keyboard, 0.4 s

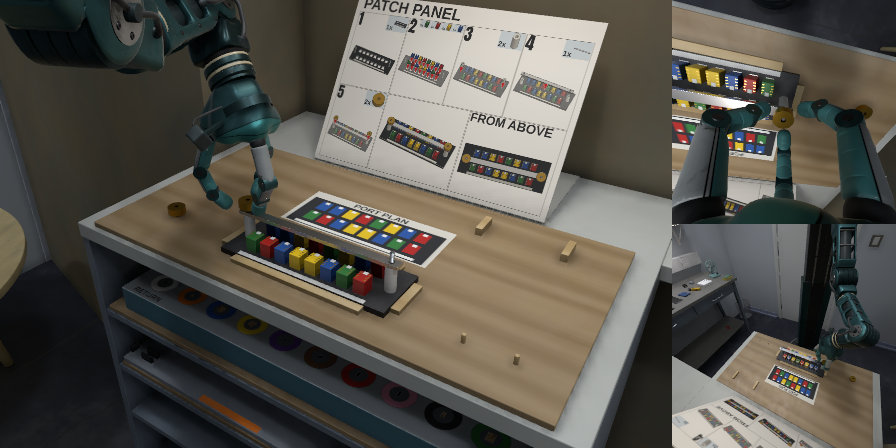R -119 385 724, 0 100 0, -61 0 79, 37, tips 0 -27 152, 24 14 152, -23 13 152. Base. Camera 464, 0 51 86, 100 0 0

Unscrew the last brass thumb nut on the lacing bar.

> f1 e2 x1
